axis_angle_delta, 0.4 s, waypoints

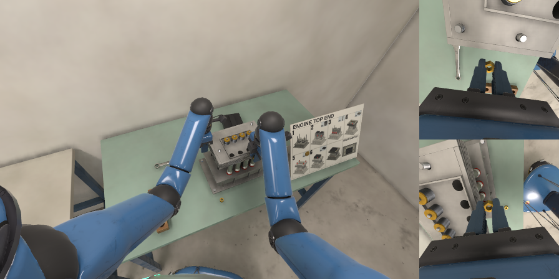R 567 -95 255, 11 3 -99, -86 -50 -11, 16. L 589 121 237, 0 0 -100, -88 -48 0, 16. Base. Camera 104 13 924, 61 10 -79, 17 -99 0

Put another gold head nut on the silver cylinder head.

right position: 8.5 -1.6 2.8; rotation: -0.11 0.19 0.97 28.1; gripper: 0.0
left position: 6.6 -2.3 5.3; rotation: 0.00 0.01 1.00 18.3; gripper: 0.0
base: 0.0 0.0 0.0
